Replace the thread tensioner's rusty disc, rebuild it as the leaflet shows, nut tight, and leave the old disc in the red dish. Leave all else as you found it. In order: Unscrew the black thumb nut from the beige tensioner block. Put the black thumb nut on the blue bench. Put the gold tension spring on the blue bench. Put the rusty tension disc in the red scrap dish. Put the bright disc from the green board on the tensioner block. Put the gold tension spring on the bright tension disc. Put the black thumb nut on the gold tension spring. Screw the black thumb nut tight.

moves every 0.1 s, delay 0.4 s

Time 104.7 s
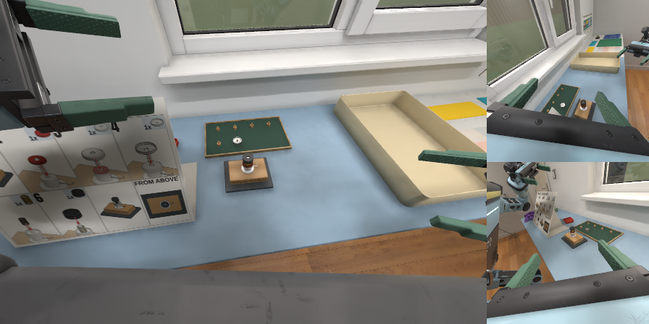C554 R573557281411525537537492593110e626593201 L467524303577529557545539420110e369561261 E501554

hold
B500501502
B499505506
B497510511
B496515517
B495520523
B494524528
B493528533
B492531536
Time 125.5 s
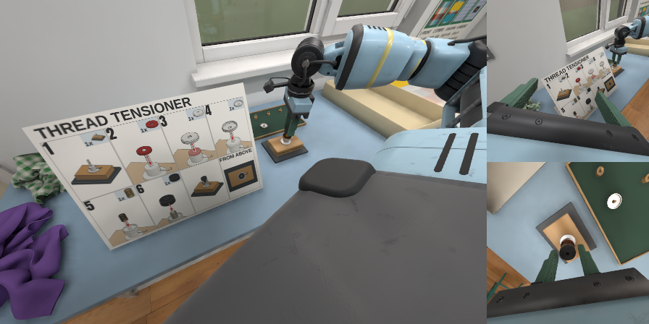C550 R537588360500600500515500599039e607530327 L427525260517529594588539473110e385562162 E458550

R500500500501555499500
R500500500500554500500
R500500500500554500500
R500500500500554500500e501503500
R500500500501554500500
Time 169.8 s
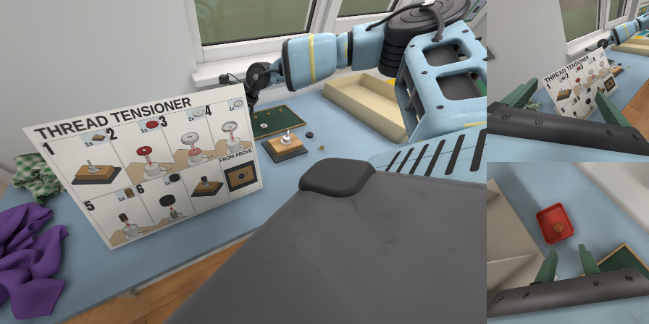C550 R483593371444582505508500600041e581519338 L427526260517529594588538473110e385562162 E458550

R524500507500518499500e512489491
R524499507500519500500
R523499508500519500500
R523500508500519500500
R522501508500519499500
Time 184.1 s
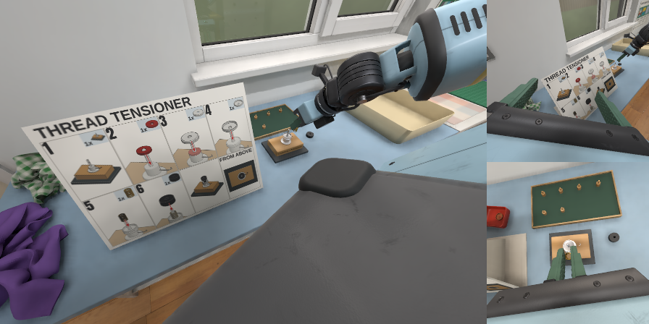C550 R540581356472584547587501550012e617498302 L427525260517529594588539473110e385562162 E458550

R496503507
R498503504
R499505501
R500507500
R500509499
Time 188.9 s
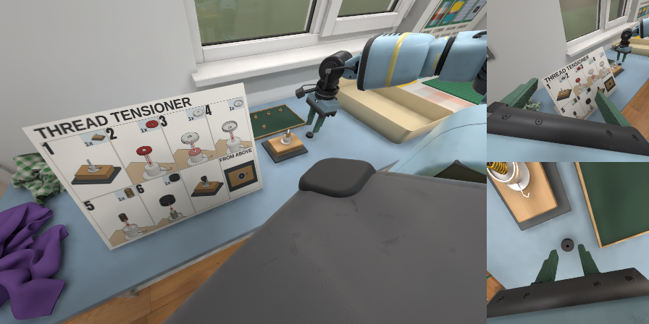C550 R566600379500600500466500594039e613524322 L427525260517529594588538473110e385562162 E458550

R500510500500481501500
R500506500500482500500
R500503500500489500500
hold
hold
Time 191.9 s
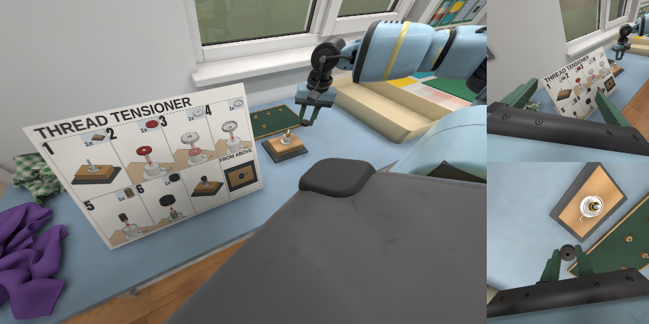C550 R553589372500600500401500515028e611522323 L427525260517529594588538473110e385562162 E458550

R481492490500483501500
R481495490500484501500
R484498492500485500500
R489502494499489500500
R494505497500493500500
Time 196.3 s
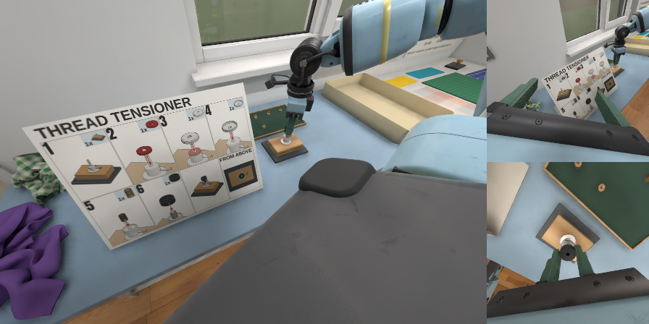C550 R537588360500600500543500590028e596500323 L427525260517529594588539473110e385562162 E458550

R501500500501553499500
R501500500501553499500
R501500500500553499500
R501500500500551499500e485489496
R501500500501551499500e493496498
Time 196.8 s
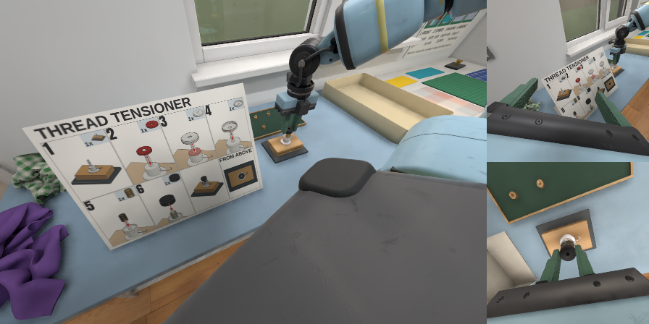C549 R537589360500600500599500513028e588491321 L427526260517529594588539473110e385562162 E458550

R501500500501551499500e500500500
R501500500500550499500e498499500
R501500500500550499500e495497500
R501500500500550499500e497498500
R501500500500535500500
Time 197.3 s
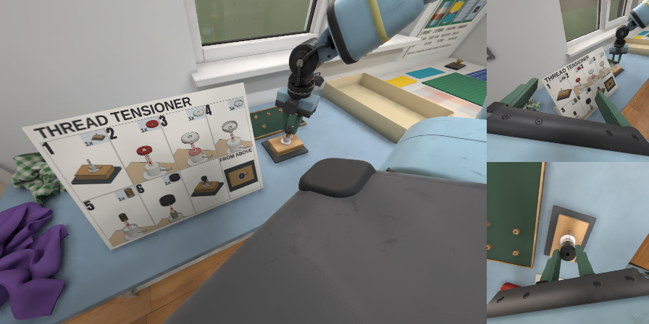C550 R537588360500600501566500425028e582486319 L427525260517529594588538473110e385562162 E458550

R501500500500515500500
hold
hold
R501500500500500500514e504503501
R501500500500497500511e510508503
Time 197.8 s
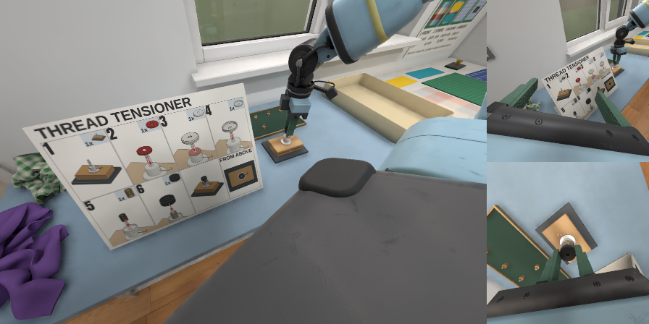C550 R537589360500600500494500400028e580485319 L427525260517529594588539473110e385562162 E458550

R501500500500477500500e519515505
R500500500500456500500
R499500500499446500500
R499500500499445500500
R500500500500445500500
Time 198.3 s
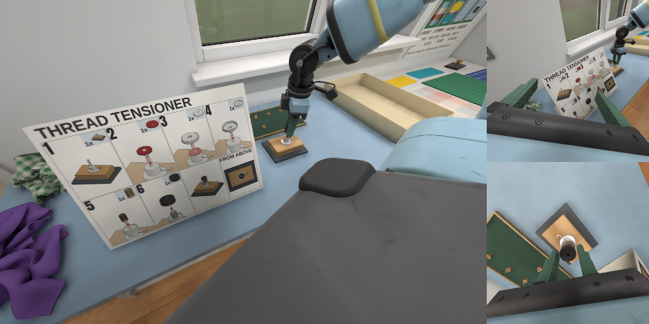C550 R537589360500600500498500400039e585488320 L427525260517529594588538473110e385562162 E458550

R500500500500445501500
R500500500500445501500
R500500500500445500500
R500500500500445500500
R500500500499445500500
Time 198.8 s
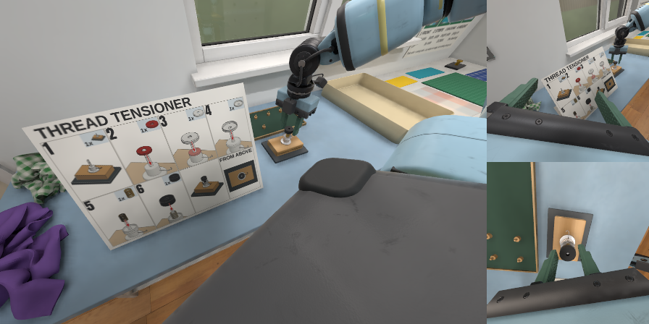C550 R537588360500600500583500444039e595498323 L427525260517529594588538473110e385562162 E458550

R500500500499445500500
R500501500500445500500
R499500500500445501500
R500500500499445501500
R500500500499445500500
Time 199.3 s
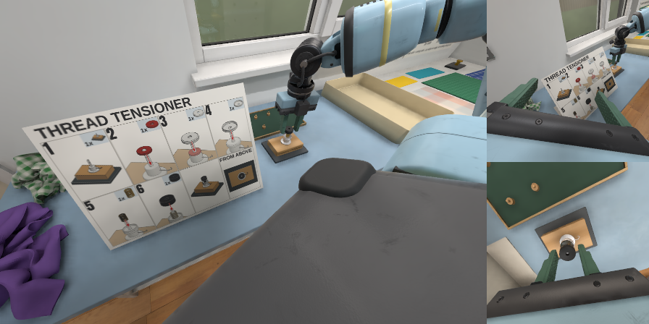C550 R537588360500600500590500543039e600507324 L427525260517529594588539473110e385562162 E458550

R500500500500445500500
R500500500500445500500
R500500500499445501500
R500500500499445500500
R500500500500445500500
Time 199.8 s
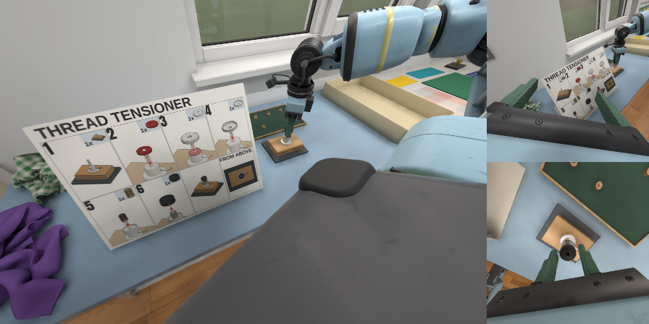C550 R537588360500600500509500600039e603513325 L427525260517529594588539473110e385562162 E458550

R500500500500445500500
R500500500499445501500
R500500500499445500500
R500500500500444500500
R500500500500445500500
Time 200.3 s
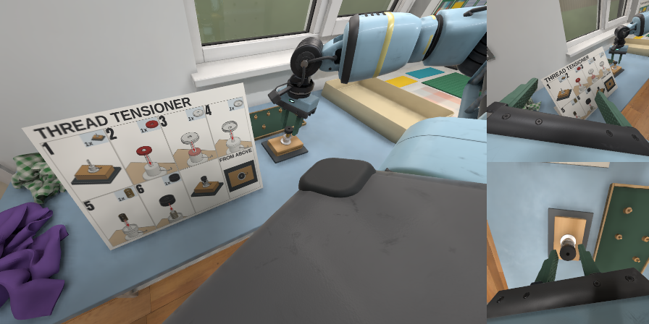C550 R537588360500600500419500559039e605518326 L427525260517529594588538473110e385562162 E458550

R500500500499449500484
R500500500499467500500
hold
R500500500500502500500
R500500500500510500500
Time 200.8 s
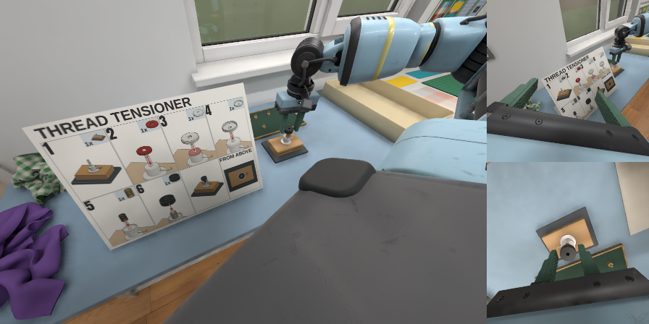C550 R537588360500600500408500461039e606521326 L427525260517529594588539473110e385562162 E458550

R500500500500527500500e501502500
R500500500501544500500
R500500500501552500500
R500500500500554500500
R500501500500554499500
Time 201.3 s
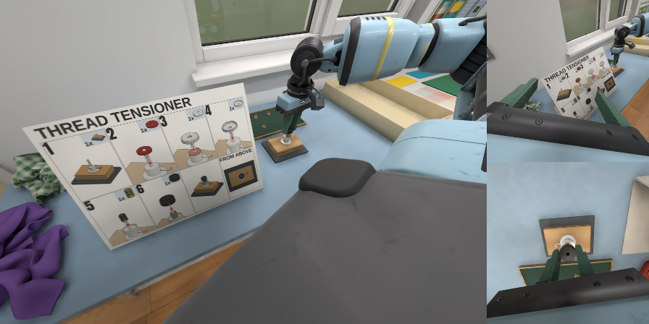C550 R537588360500600500411500454029e606521326 L427525260517529594588539473110e385562162 E458550

R500501500500553499500
R500500500500553499500
R500500500501554499500
R500501500501554499500
R500501500500553500500
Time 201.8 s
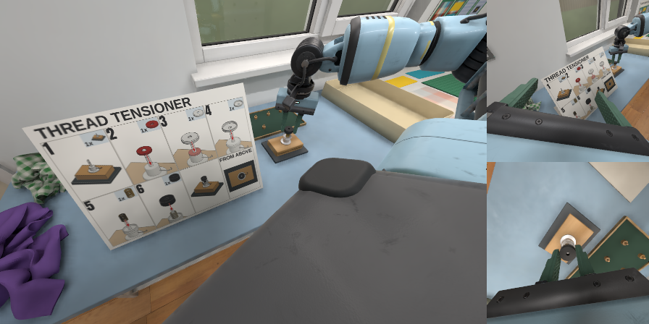C549 R537588360500600500412500547029e605518326 L427525260517529594588539473110e385562162 E458550

R500500500500553500500
R500500500501553500500
R500501500501553499500
R500500500500554499500
R500500500501554499500
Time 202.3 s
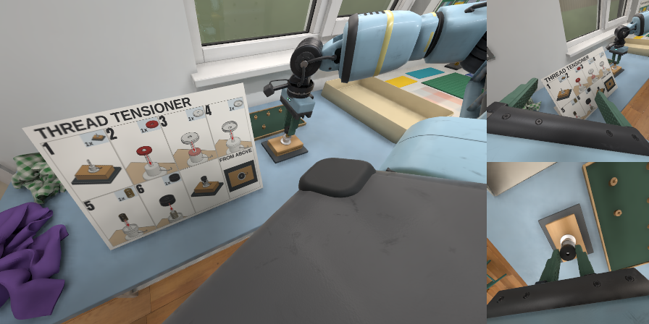C549 R537588360500600500493500600029e603514326 L427525260517529594588539473110e385562162 E458550

R500500500501553499500
R500500500501553500500
R500500500501553499500
R500500500500553499500
R500500500500553499500
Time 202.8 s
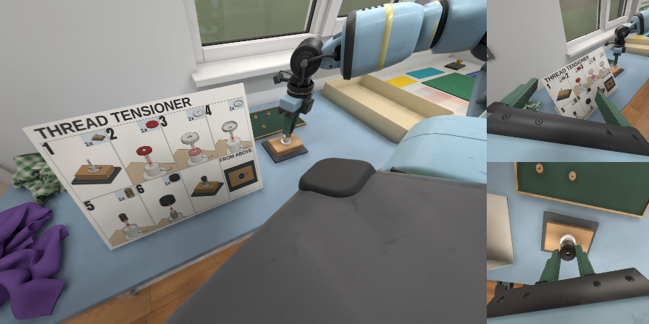C550 R537588360500600500580500560029e600508325 L427525260517529594588539473110e385562162 E458550

R500500500500554499500
R500500500500554499500
R500500500500553499500
R500500500500553499500
R501500500500553499500
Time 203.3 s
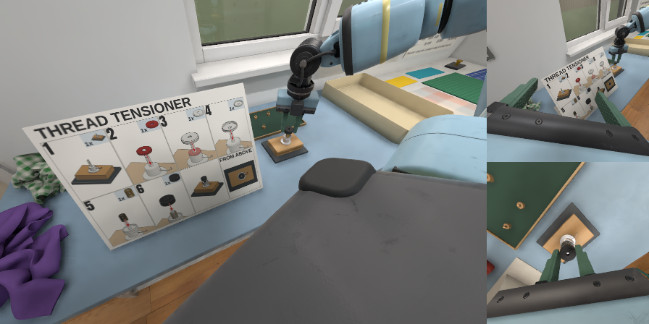C550 R537588360500600500594500465029e595500323 L427525260517529594588539473110e385562162 E458550

R501500500500553499500
R501500500500554499500e480483495
R501500500500550499500
R500500500500531499500
hold
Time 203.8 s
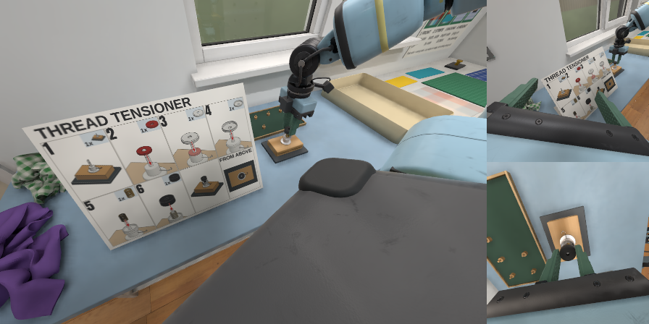C550 R537589360499600500521500402029e587490320 L427525260517529594588539473110e385562162 E458550

hold
hold
R501500500500500500514
R501500500500497500510
R500500500500478500500
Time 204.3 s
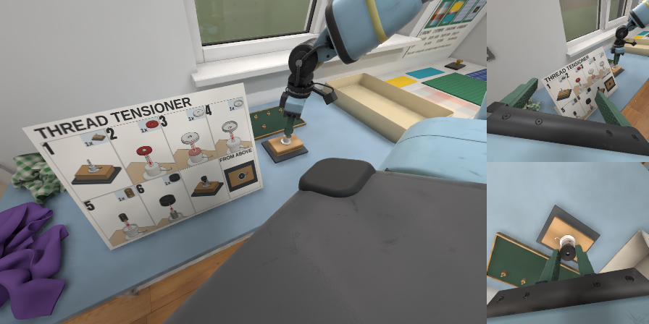C550 R537589360500600500463500407029e581485319 L427525260517529594588539473110e385562162 E458550

R499500500500458500500
R500500500500448500500e523519506
R500500500500446500500
R500500500500446500500
R500500500500446500500
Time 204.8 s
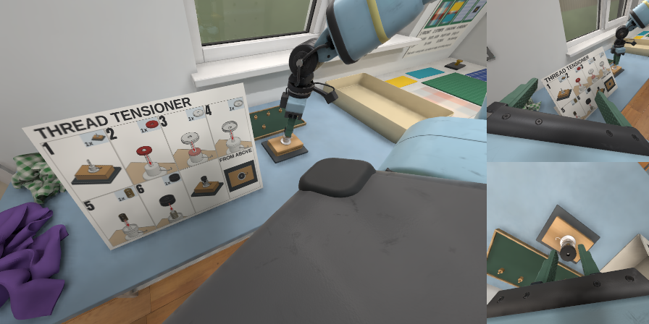C550 R537589360500600500485500401039e585488320 L427525260517529594588538473110e385562162 E458550

R500500500499447500500
R500500500499446500500
R500501500500446501500
R500501500500446501500
R500500500500446500500
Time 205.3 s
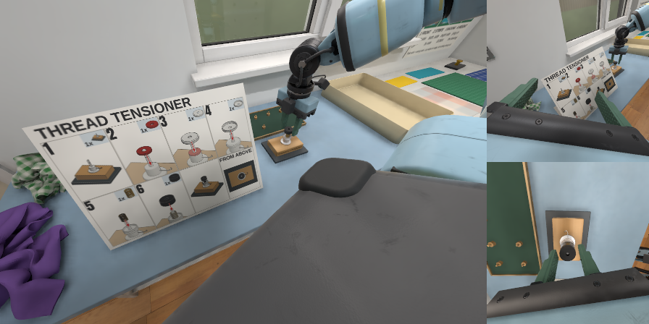C550 R537589360500600500576500435039e595498323 L427526260517529594588538473110e385562162 E458550

R500500500499446500500
R500500500499446500500
R499500500500446501500
R500500500500446501500
R500500500499446500500
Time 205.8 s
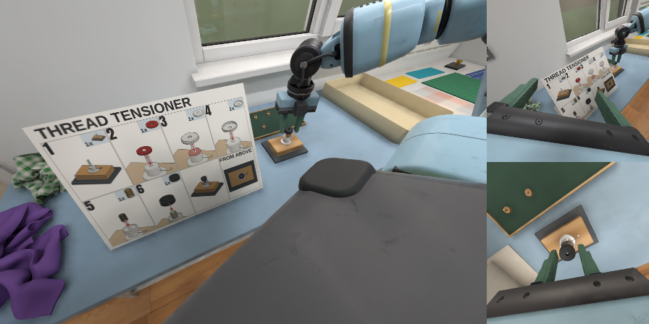C550 R537589360500600500595500530039e600507324 L427526260517529594588539473110e385562162 E458550

R500501500499446500500
R500501500500446500500
R500500500500446501500
R500500500499446500500
R500500500499446500500
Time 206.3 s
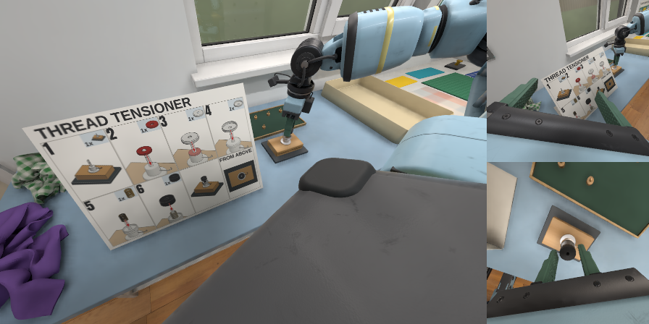C550 R537589360500600500524500597039e603513326 L427526260517529594588539473110e385562162 E458550

R500500500500446500500
R500500500500446501500
R500500500499446501500
R500500500499446500500
R500500500500446500500
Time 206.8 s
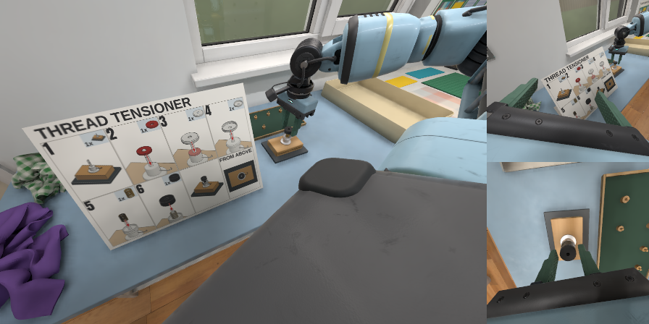C550 R537589360500600500431501572039e605518326 L427526260517529594588538473110e385562162 E458550

R500500500500446500500
R500500500500450500484e501507501
R500500500499468500500
hold
R500500500500502500500
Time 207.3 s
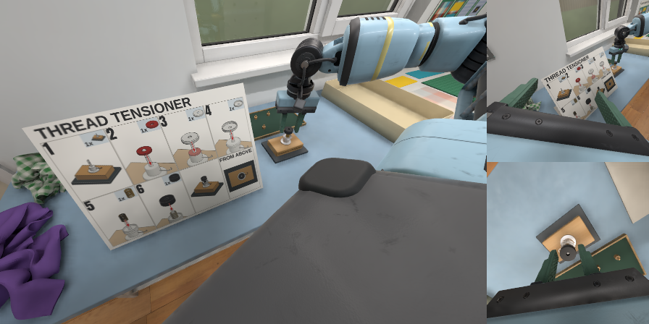C550 R537589360500600500402500479039e606521326 L427526260517529594588538473110e385562162 E458550

R500500500501510500500
R500500500500527500500
R500500500500544500500
R500500500501552500500
R500500500501554499500
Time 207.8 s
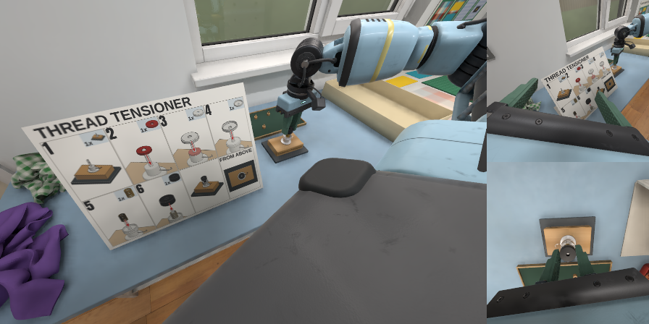C550 R537588359500600500415500447029e606522326 L427525260517529594588538473110e385562162 E458550

R500500500500554499500
R500500500500553500500
R500500500500553499500
R501500500500553499500
R501500500501554499500
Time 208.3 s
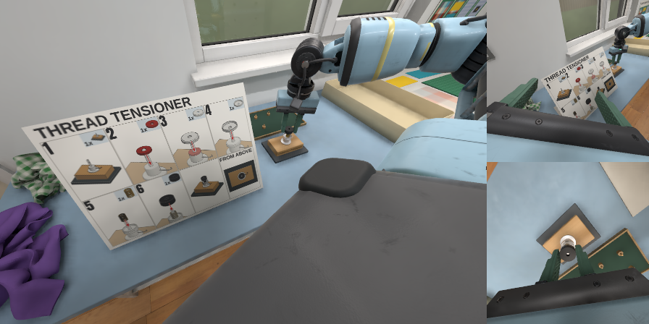C550 R537588359500600500404500529029e605519326 L427525260517529594588539473110e385562162 E458550

R501500500501553499500
R501500500500553499500e498496500
R501500500500554500500
R501500500501554499500
R501500500501553499500
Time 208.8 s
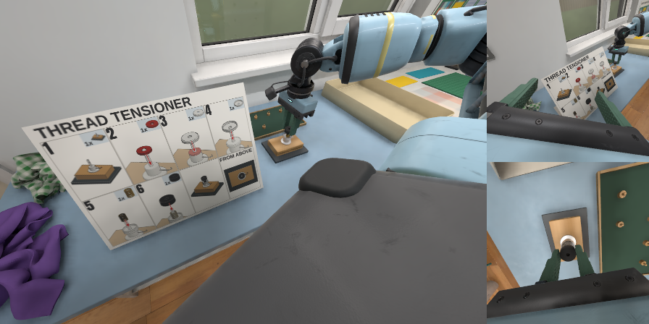C550 R537589360500600500473500596029e604515326 L427525260517529594588538473110e385562162 E458550

R501500500500553499500
R501500500500554499500
R501500499501554499500
R501500499501553499500
R500500499500553499500
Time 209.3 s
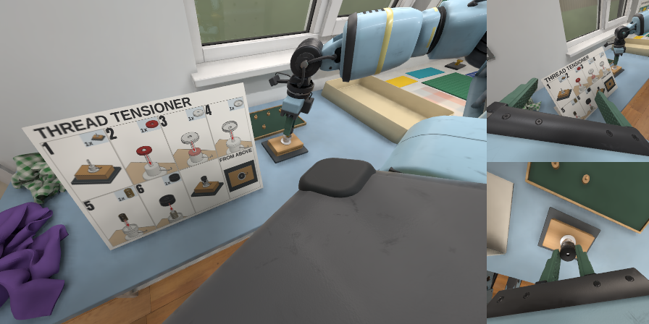C550 R537589360500600500566500575029e602511325 L427525260517529594588538473110e385562162 E458550

R500500499500553499500
R500500499500553499500e486480497
R500500499500553499500
R500500499500554499500
R500500499500554499500
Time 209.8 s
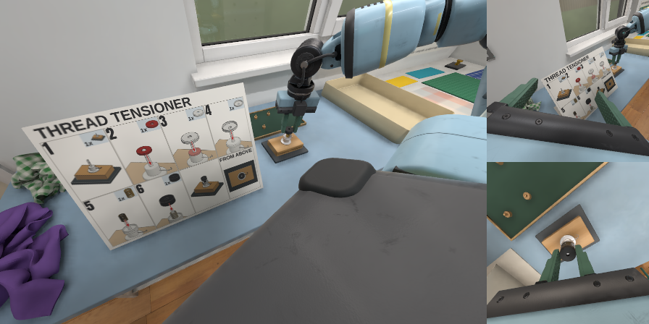C550 R537589360499600500599501484029e598504324 L427525260517529594588539473110e385562162 E458550

R500500499500553499500
R500500499500553499500
R500500500500553500500
R500500500500549500500
R500500500500531500500
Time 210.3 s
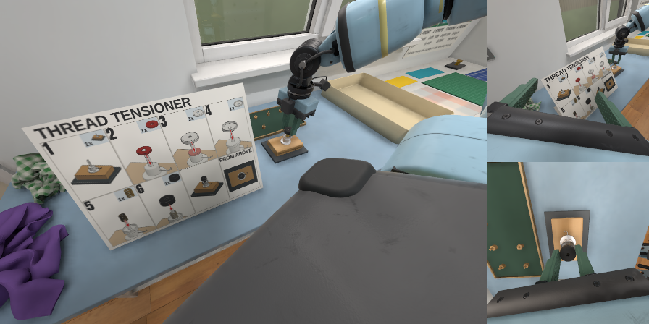C550 R537589360500600501539501408029e590493321 L427525260517529594588539473110e385562162 E458550

hold
R500499500500502500500
hold
hold
hold
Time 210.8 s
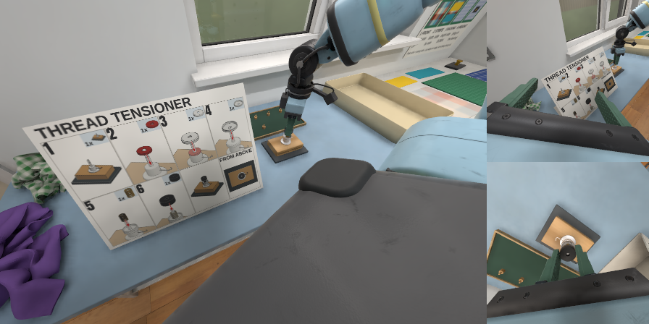C550 R537589360500600500464500407029e582487320 L427525260517529594588538473110e385562162 E458550

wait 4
R500498500500500500515
R500498500500497500510
R500499500500478500500
R500501500499457500500
R500501500499448500500
R500500500500446500500e521520505
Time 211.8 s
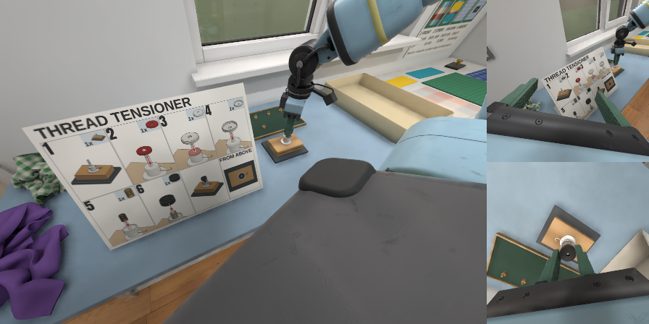C550 R537589360500600500464500407040e583487319 L427525260517529594588539473110e385562162 E458550

R500500500500445500500
R500500500500446500500
R500500500500446501500
R500500500499446501500
R500500500499446500500
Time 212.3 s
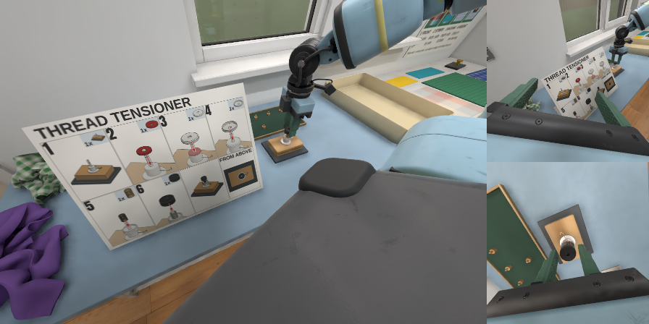C550 R537588360500600500544500410039e593496322 L427525260517529594588538473110e385562162 E458550

R500500500500446500500
R500500500500446500500
R500500500500446500500
R500501500499446500500
R500501500499446500500
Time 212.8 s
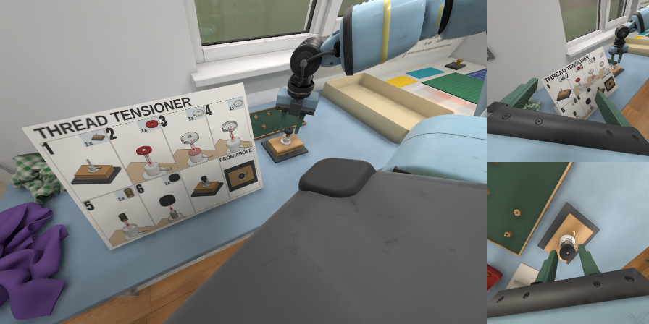C550 R537588360500600500600500491039e599505324 L427525260517529594588538473110e385562162 E458550

R500500500499445501500
R500500500500445501500
R500500500500446501500
R500500500500446500500
R500500500499446500500
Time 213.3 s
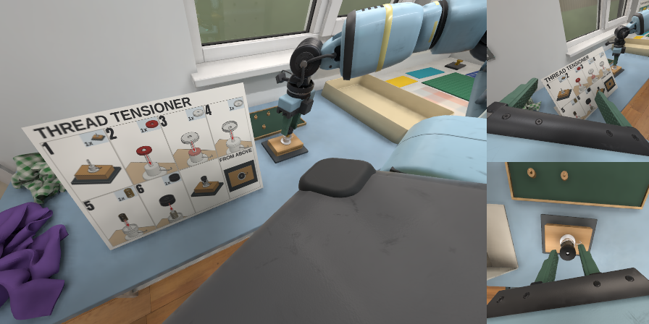C550 R537588360501600500560500580039e603512325 L427525260517529594588538473110e385562162 E458550

R500500499499445500500
R500500500500445500500
R500500500500446501500
R500500500499446500500
R500500500499446500500
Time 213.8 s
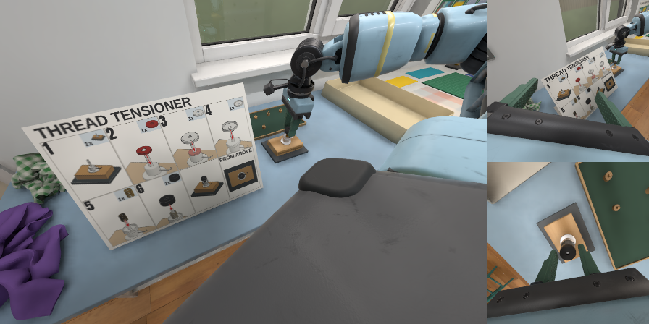C550 R537588360500600500463500593039e605517326 L427525260517529594588538473110e385562162 E458550

R500500500500445500500
R500500500500446500500
R500500500499446500500
R500500500499449500484
R500500500500468500500
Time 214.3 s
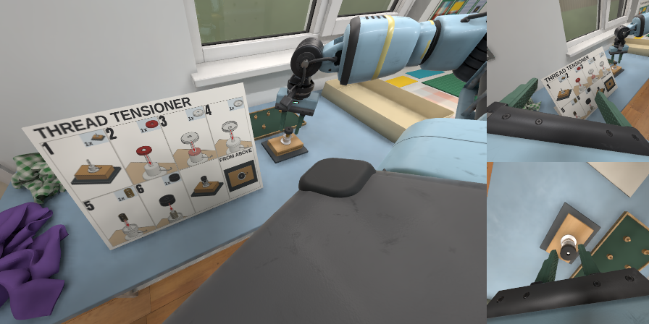C550 R537588360500600500401500516039e606520326 L427525260517529594588538473110e385562162 E458550

hold
R500500500500502500500
R500500500500510500500
R500500500500527500500e501502500
R500500500500544500500
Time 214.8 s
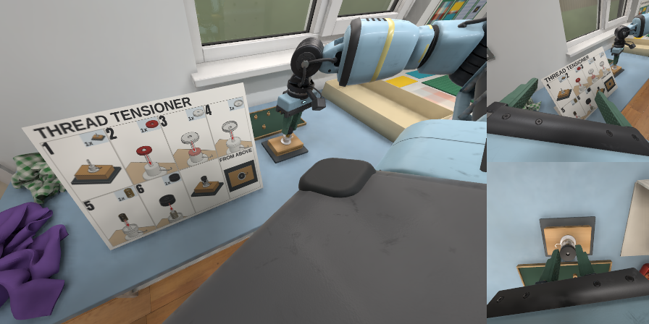C550 R537588359500600500419500441029e606522326 L427525260517529594588538473110e385562162 E458550

R500500500501552500500
R500500500501553500500
R500500500500553499500
R500500500500554499500
R500500500500554499500
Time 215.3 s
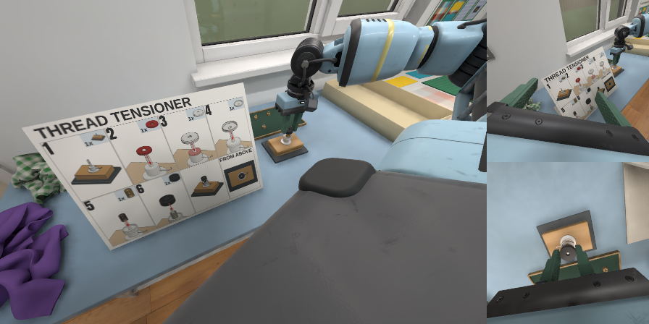C550 R537588359500600500401500485029e606521326 L427525260517529594588539473110e385562162 E458550

R501500500501553499500
R501500500501553499500
R501500500500553500500
R501500500500554500500
R501500500500554499500
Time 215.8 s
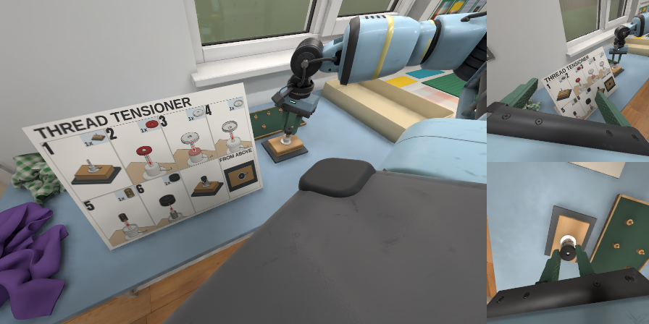C550 R537588360500600500435500576029e605518326 L427525260517529594588539473110e385562162 E458550

R501500500500553499500
R501500500500553499500
R501500500501553499500
R501500499501553499500
R501500499500553499500
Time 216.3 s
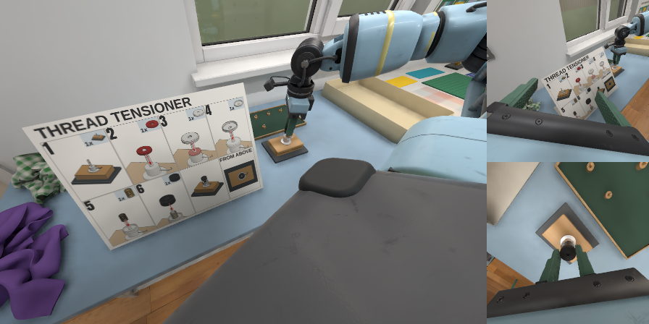C550 R537588360500600500529500596029e603513325 L427525260517529594588538473110e385562162 E458550

R501500499500554499500
R501500499500554499500
R500500499500553499500
R500500499500553499500
R500500499500553499500e489486498
